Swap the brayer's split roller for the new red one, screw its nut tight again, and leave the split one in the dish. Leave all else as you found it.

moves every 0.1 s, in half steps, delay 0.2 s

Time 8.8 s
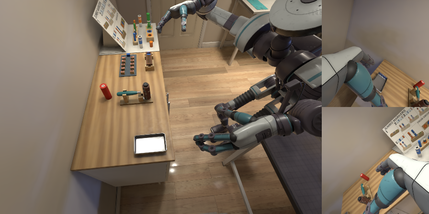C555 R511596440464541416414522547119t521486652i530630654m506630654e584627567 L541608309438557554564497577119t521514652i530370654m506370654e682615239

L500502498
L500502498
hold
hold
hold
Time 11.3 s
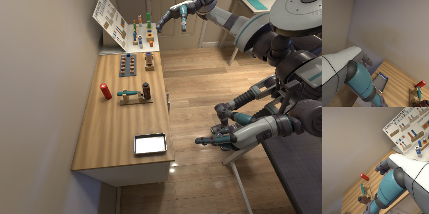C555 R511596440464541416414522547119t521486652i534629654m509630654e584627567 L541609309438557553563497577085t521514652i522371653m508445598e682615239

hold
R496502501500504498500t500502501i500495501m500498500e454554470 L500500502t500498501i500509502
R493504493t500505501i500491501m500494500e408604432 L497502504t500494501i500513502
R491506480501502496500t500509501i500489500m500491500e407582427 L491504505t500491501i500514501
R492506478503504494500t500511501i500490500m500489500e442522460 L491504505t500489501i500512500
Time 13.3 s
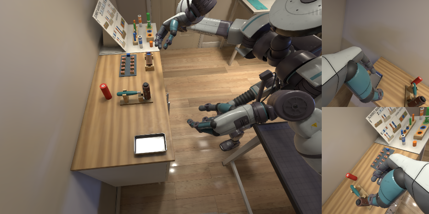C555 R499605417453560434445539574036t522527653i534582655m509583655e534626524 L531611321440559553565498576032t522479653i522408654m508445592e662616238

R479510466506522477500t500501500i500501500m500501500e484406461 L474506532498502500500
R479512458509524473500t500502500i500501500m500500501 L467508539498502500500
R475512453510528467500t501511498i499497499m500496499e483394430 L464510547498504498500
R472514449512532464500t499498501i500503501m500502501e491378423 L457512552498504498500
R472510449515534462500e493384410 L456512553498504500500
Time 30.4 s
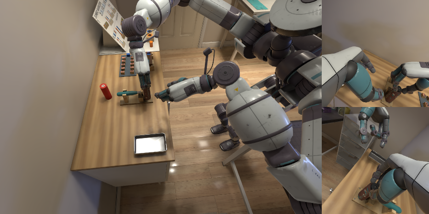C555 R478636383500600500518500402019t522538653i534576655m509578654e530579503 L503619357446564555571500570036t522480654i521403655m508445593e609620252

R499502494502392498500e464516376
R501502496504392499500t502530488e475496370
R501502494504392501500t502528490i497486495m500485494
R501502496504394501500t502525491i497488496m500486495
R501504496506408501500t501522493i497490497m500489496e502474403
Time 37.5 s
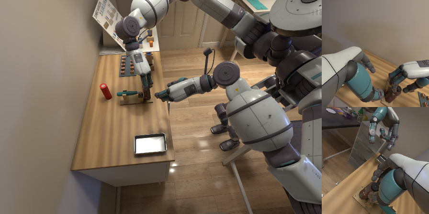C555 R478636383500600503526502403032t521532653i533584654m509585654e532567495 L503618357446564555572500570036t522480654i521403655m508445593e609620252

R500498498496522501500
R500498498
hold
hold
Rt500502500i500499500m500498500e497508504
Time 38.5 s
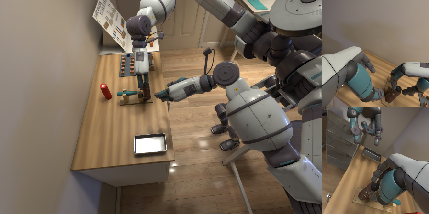C555 R478635383500600500494500400025t521536653i533580654m509581654e535567504 L503619357446564555571500570036t522480654i521403655m508445593e609620252

R498502500500446500500t500506498i500497499m500497499
R498502500500422500500t502524492i498490496m499490495
R498504498500406498500t504538484i497483493m499483492
R499502496502396498500t504537483i497482493m499482491
R499502494502392500500t504538483i497480493m499481492e464518378
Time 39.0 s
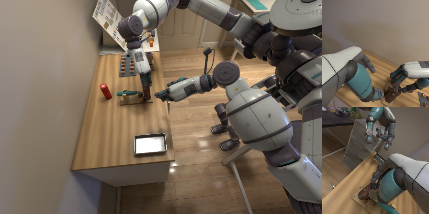C555 R478636383499600500534500406017t522540653i533576654m509578654e528581499 L503619357446564555571500570036t522480654i521403655m508445593e609619252

R499502494502390500500t503536484i497481493e474498368
R501502496504390501500t503535485
R503502496506394501500t502532487i498484494m500483493
R503502494506408501500t502528489i498486495m500486494e502476405
R501504494504424501500t501524491i498488496m500488495e522426417
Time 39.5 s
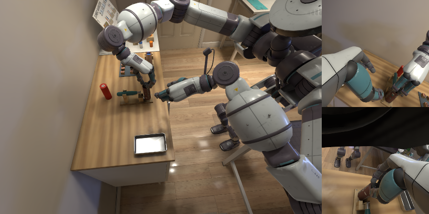C555 R477636383500600498597500477014t522542652i533575654m508577654e519586470 L503619357446564555571500570036t522480654i521403655m508445593e609620252

R503504496504430503500t500520493i498490497m500490496e535400423
R502502500504424503500t500519494i498491497e541404426
R500504500504412503500t500519494e539422438
R500504500504404503500t500519494
R502504500504396503500t500520493
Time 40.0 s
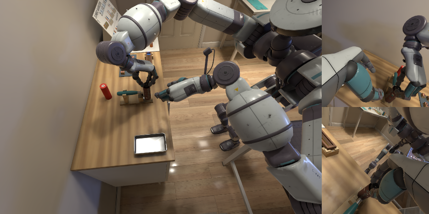C555 R478636382501600499587500550015t522541652i534575654m508577654e525570449 L503619357446564555571500570036t522480654i521403655m508445593e609619252

R502504500502392502500t501523492i499490497m500489495e517464519
R502504500500392502500t501524492m500488495
R504504501500392502500t501526490i498489496m500487494
R502504502499392504500e517466568
R501504504500390502500t501525491m499488495e512482587
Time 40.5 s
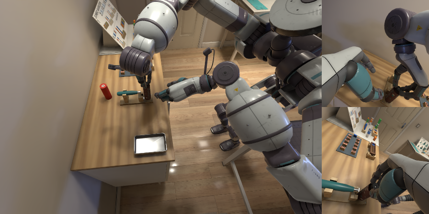C555 R478635382501600500510500600015t522541652i534574654m509577654e530559450 L503619357446564555572500570036t522480654i521403655m508445593e609620252

R504504503500390502500m499487495e498514609
R504504503498390502500t502526490i498489496e484552629
R501504504498392502500e479584638
R499504504498392502500t502525491e483600637
R499504504496392499500
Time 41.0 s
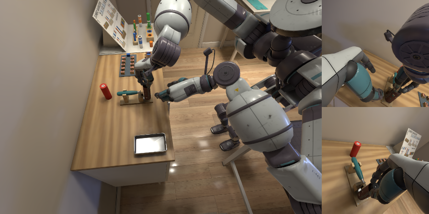C555 R479635382500600501421500561015t521541652i534574654m508577654e530560474 L503618357446564555571500570036t522480654i521403655m508445593e609620252

R499504504496394499500
R502504502496402499500
R500504502496408499500t501524492i498490497m500488495
R498504502496416499500
R498502502496422499500e507542542
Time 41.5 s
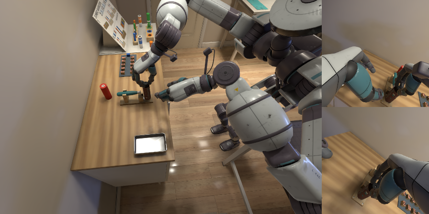C555 R478635383500600501405500469014t521541652i534574654m508577654e530579504 L503619357446564555571500570036t522480654i521403655m508445593e609620252

R498502502496436499500t501522492i498491497
R498504500496452499500t501521493m500489496
R498502500498472498500t501520493i498492497
Rt501519494m499490496
Rm499490496
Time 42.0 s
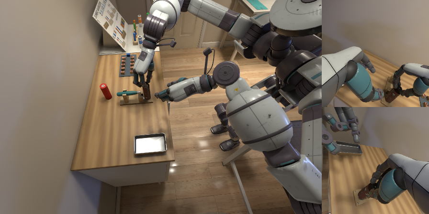C555 R478635383499600500443500418015t521541653i534574654m509577654e531589513 L503619357446564555571500570036t522480654i521403655m508445593e609619252

Rt501518494i498493498
Rt501516495i498494498m500491497
R498502500t500507498i499497499m500496499
R498502500500502500500t500499500i501500500m500501500
R498502500500504500500
R498502502500506500500i500501500m500501500
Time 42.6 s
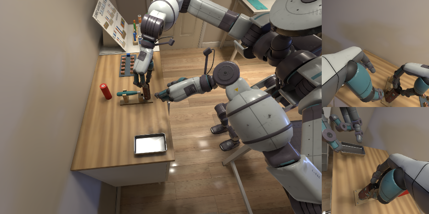C555 R478635383500600500446500416016t521540653i534575654m508578654e531590513 L503619357446564555571500570036t522480654i521403655m508445593e609619252

R500502502500516500500t500500499i499502500m500501500e504488501
R500502500500528500500t500498500i499503500m500502500
R500502498500546500500t500493500i500507500m500507500e499486492
R502500498500564500500t501492500i500508500m500506500e493492483
R502500498502578500500t501495500m500503500e484492463
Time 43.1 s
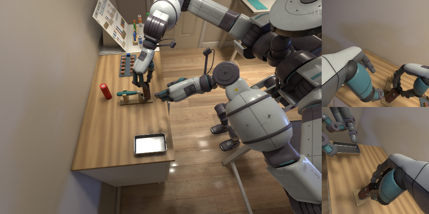C555 R478636383500600500433500426022t521537653i534578654m508580654e531588513 L503619357446564555571500570036t522480654i521403655m508445593e609620252

R503500496502590500500i500502500
R501500496502598500500
R501500496504602501500
R501500496504606501500
R501500496504608501500m501500500e477468383
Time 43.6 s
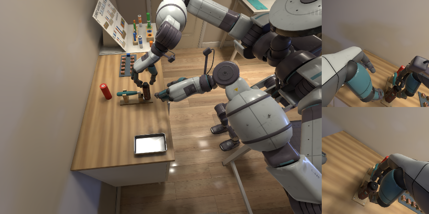C555 R478636383501600498400501497033t522531653i534584654m508585654e528584502 L503619357446564555571500570036t522480654i521403655m508445593e609620252

R501500496504608499500e486462380
R501500496504608499500
R501500496506608499500e499468388
R501500496505608497500e515438385
R501496496504608499500e528428395
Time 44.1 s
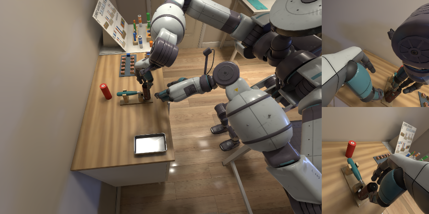C555 R478636383500600498444502583033t522531653i534584654m509585654e523577474 L503619357446564555571500570036t522480654i521403655m508445593e609620252

R500494498502608498500e528442405
R498496498502608498500e522464417
R496498499500608498500e512486439
R496498499500608498500
R498498500498608498500e490520498
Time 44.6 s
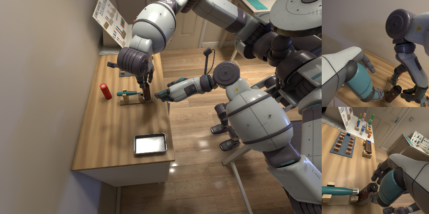C555 R478636382499600500540500592033t522531653i534584654m509585654e528563449 L503619357446564555571500570036t522480654i521403655m508445593e609620252

R500500502498608498500
R500500502498608498500
R500500502496608497500
R498500500496606497500e490516594
R500498502496604497500e487538626
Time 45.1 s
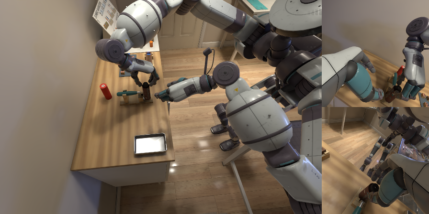C555 R478636382499600502599501515033t522531653i534584654m509585654e526566450 L503619357446564555571500570036t522480654i521403655m508445593e609620252

R500500502494606497500e492546643
R499498504494608499500
R502496502494608499500
R504494501494606501500e544468611
R504496501496596501500e538490602
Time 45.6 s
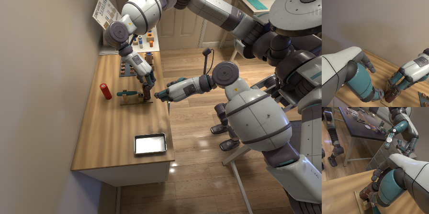C555 R477636383500600503567502426033t522531653i534584654m509585654e526571480 L502619357446564555572500570036t522480654i521403655m508445593e609620252

R502496500496584501500e533494583
R500498500494564501500e527492557
R500498498494542501500e520492536
R502498498496520501500
R500498498498506502500
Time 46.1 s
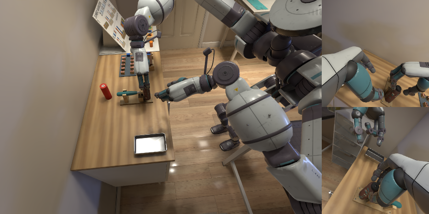C555 R478636383501600501497501400033t522531653i534584654m509585654e535565501 L503619357446564555572500570036t522480654i521403655m508445593e609620252

hold
hold
R500500500500498500500m500498500e495510503
Rt500504500i500496500m500496500e491520505
R500500500500496500500t500508500i500493500m500496500
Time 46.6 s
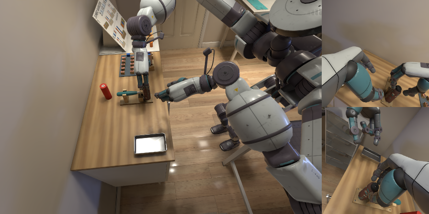C555 R478636383500600500492500400033t522531653i534584654m509585654e536565503 L503619357446564555571500570036t522480654i521403655m508445593e609620252

R500500500500490500500t500509500i500492500m500496500e489524502
R500500498500482500500t500502500i500496500m500495500e482540501
R498502500500470500500t500502500i500497500e474554496
R498502500500446500500t500506499i499498500m499497499
R498502500500422500500t502525492i498490497m499490496
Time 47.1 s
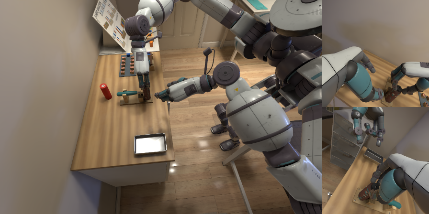C555 R478635383500600500503500400020t522538653i534577654m509579655e533571504 L503619357446564555571500570036t522480654i521403655m508445593e609620252

R498502498502404500500t504540483i497482493m499483492
R499502496502396500500t504539482i497480492m499482491
R499502494502392498500t503537483i497480492m499480491e466516379
R501502496504392499500t502534485i496481493m499481492
R501502496504392501500t502531487i496483494m499483493e483498375
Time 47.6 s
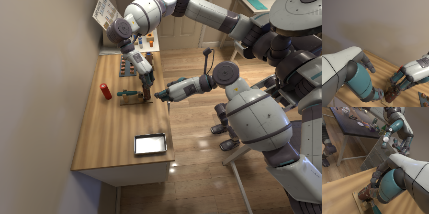C555 R477636383499600498574499432014t523542652i534575654m509578654e523585489 L503619357446564555571500570036t522480654i521403655m508445593e609620252

R501502496504394501500t501528489i497485495m499485494
R503502494506408501500t500525491i498487496m499487495e502478405
R503504494506422503500t500521492i498488496m500488495e520430416
R503504496504430503500t499518494i498490497m500490496e535402423
R502502500504424503500t499516495i498491497e541402424
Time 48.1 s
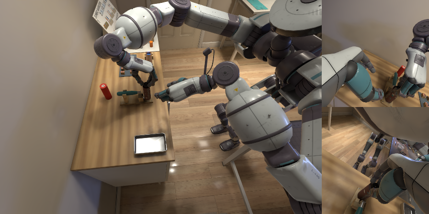C555 R478635382501600498598500518015t523542652i534575654m509578654e519585461 L503619357446564555571500570036t522480654i521403655m508445593e609620252

R500504500504414503500t499518494e539422440
R500504500504404503500t500520494i498491497
R502504502502396502500t500521493i498490497m499489496
R502504502502392502500t500524492i498489496m499488495e517464519
R502504502501392504500
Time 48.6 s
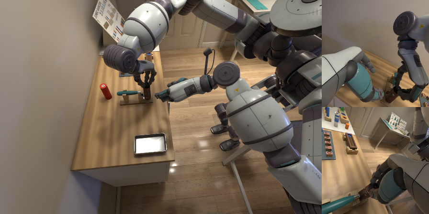C555 R478635382501600499556500583015t522540653i534574654m509578654e528564446 L503619357446564555571500570036t522480654i521403655m508445593e609619252

R502504500501392504500e518462552
R502504500500392502500t500523492
R502506502500390502500
R501504504500390502500e498514609
R501504504498392502500e484554629
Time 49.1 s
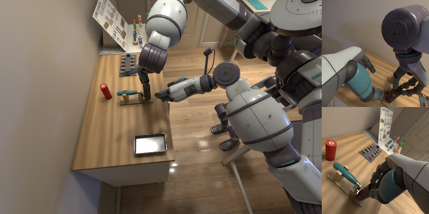C555 R478635382501600500460500592015t522541652i534574654m509577654e531556457 L503619357446564555572500570036t522480654i521403655m508445593e609620252

R501506504498392502500e478586640
R499506504498390502500e482602639
R499504504496392499500
R499504504496396499500
R499504504496402499500t500524491
